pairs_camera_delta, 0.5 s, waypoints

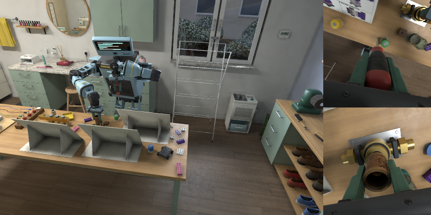R -539 95 1620, -4 85 52, -99 -11 11, 38. L -361 -149 1590, -3 85 52, -100 -4 1, 29. Base. Camera 1057, 3 -86 -52

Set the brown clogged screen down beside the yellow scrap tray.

R: position x=-3 y=-51 z=-28 rotation rx=+0.0 ry=+0.3 rz=+0.2 grip=-4 | L: position x=+0 y=+0 z=+0 grip=-29
